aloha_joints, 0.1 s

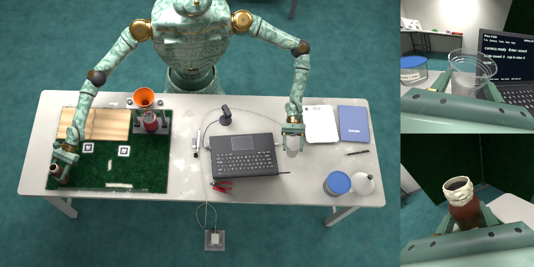R joints 62 53 -44 43 17 -18 62, 706 -686 108, 81 -48 -34, -51 -86 -2, 53. L joints 79 67 -98 82 -75 -32 -10, 686 433 128, 98 -19 -9, -20 -97 -12, 66. Torso joints 199. Base. Camera 1344 -71 1801, -42 4 -91, 9 100 0
[1.386, 1.176, -1.703, 1.439, -1.303, -0.563, -0.179, 0.60, 1.089, 0.918, -0.763, 0.750, 0.304, -0.306, 1.084, 0.48, 0.199, 0.000, 0.000, 0.000]

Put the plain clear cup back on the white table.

[1.358, 1.129, -1.688, 1.246, -1.336, -0.509, -0.045, 0.58, 1.089, 0.919, -0.762, 0.751, 0.303, -0.306, 1.084, 0.39, 0.199, 0.000, 0.000, 0.000]
